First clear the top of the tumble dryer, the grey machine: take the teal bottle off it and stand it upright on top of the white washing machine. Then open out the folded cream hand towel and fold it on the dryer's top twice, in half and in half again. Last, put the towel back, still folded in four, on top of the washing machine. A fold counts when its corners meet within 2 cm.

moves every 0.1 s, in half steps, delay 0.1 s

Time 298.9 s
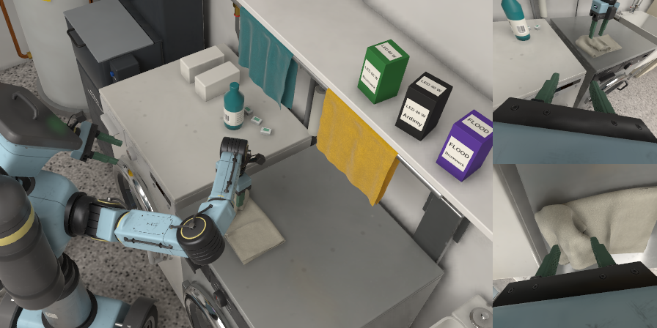C551 R500844496500600500560500420058e482787423 L413825520588547498494507400058e313839558

R499532503500502500500
R498518501
R500506500
hold
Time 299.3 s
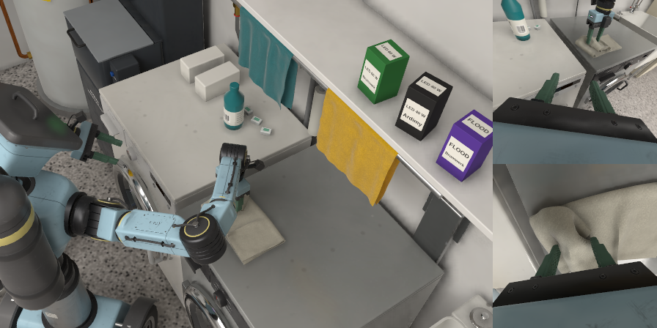C551 R500850497500600500559500419058e483788424 L413825520588547498494507400058e313839558

R500500500500500500490
R500500500500500500490
R500500500500500500490
R500500500500500500490
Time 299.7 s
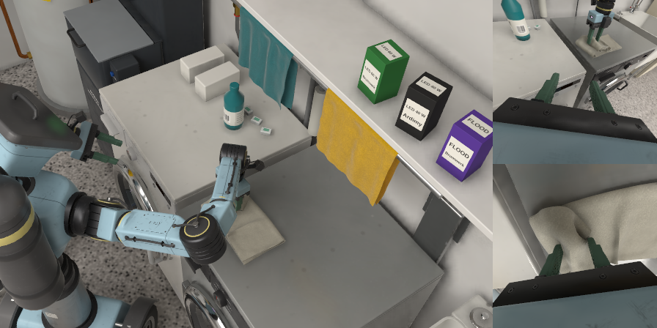C551 R500850497500600500559500419048e483788424 L413825520588547498494507400058e313839558

R500500500500500500490
R500500500500500500490
R500500500500500500490
R500500500500500500490
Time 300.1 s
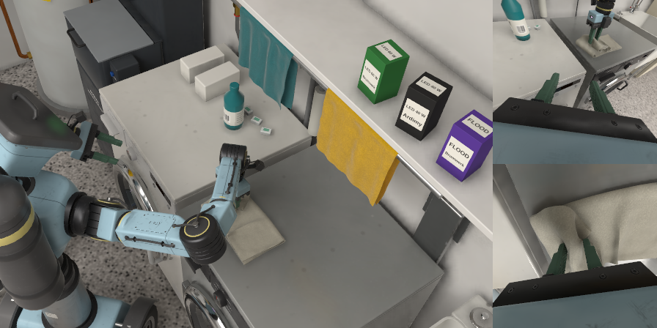C551 R500850497500600500559500419028e483788424 L413825520588547498494507400058e313839558

R500500500500500500490
R500500500500500500490
R500500500500500500491
R500500500500500500493
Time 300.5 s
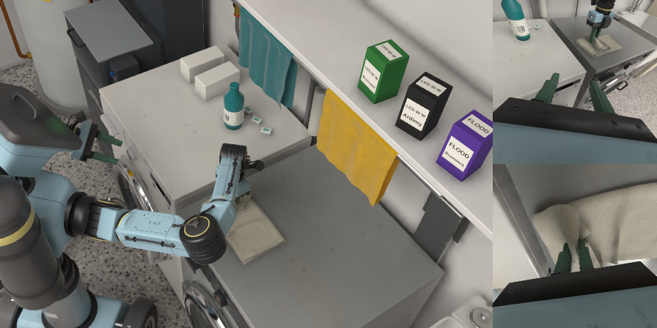C551 R500850497500600500559500419013e483788424 L413825520588547498494507400058e313839558

R500500500500500500494
R500500500500500500495
R500500500500500500495
R500500500500500500495
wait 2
R502486499497500497500
R503470497494500496500
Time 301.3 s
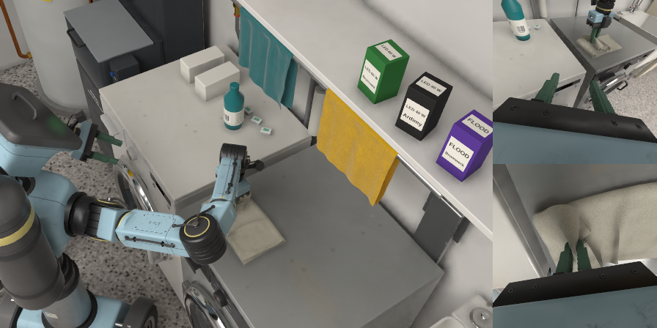C551 R500850497500600500559500419010e483788424 L413825520588547498494507400058e313839558

R504456494491500493500
R504448494488500492500
R508454493482500487500
R508466488479500484500
